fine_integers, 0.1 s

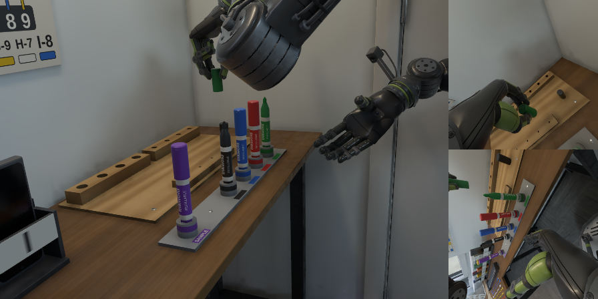R 233 113 843, -6 100 8, 61 10 -79, 96, tips 15 -12 123, 21 106 124, 4 106 125, -13 107 122, -28 104 102. L 497 166 932, 0 0 -100, -98 -22 0, 14, tips 15 -33 124, 24 -62 125, 6 -62 125, -10 -43 56, -22 -42 51. Camera -161 775 1045, 70 -65 -30, -70 -71 -6
23331,11348,84270,-14157,-5322,-4834,9600,1503,-1196,12309,2108,10565,12424,398,10619,12530,-1252,10670,12162,-2813,10438,10221,49675,16610,93175,-24544,19586,19,1383,1516,-3293,12413,2398,-6177,12516,641,-6174,12513,-997,-4324,5578,-2182,-4201,5084

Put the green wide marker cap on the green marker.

23330,11330,84274,-14160,-5331,-4843,9600,1493,-1193,12310,2112,10562,12425,393,10616,12531,-1256,10666,12164,-2816,10434,10224,47256,15096,93970,-24567,19567,104,38,1704,-4963,11830,2240,-5388,12240,606,-5353,12191,-1009,-4352,5560,-2138,-4177,5131
